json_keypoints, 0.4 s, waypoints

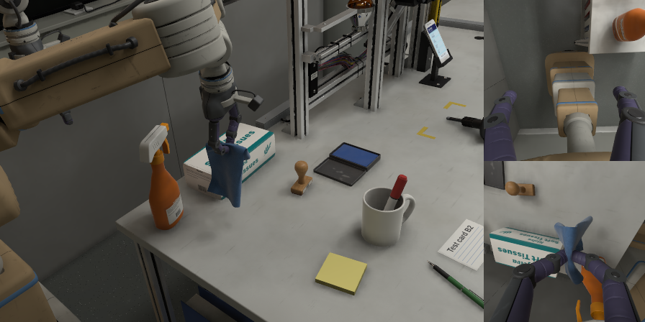R 478 -278 199, 17 11 -98, -97 -17 -19, 0, tips 0 -1 144, 0 15 145. L 281 46 275, 0 0 -100, 0 -100 0, 126, tips 0 75 146, 0 -74 147. Camera -85 -869 693, 59 59 -55, 66 -75 -9
{"right": {"points": [456.8, -291.3, 316.6, 487.4, -276.1, 201.2, 468.1, -279.5, 197.3], "thumb": [0.0, -0.9, 144.1], "index": [0.0, 15.5, 144.8]}, "left": {"points": [281.2, 45.7, 395.2, 280.9, -27.1, 275.1, 280.9, 119.0, 275.4], "thumb": [0.0, 74.6, 146.0], "index": [0.0, -74.0, 146.6]}}

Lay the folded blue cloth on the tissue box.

{"right": {"points": [471.1, -234.7, 328.7, 520.5, -207.0, 222.4, 502.0, -209.2, 215.1], "thumb": [0.0, 24.6, 126.4], "index": [0.0, -24.1, 120.3]}, "left": {"points": [281.0, 45.8, 395.3, 280.9, -27.2, 275.2, 280.9, 118.9, 275.3]}}
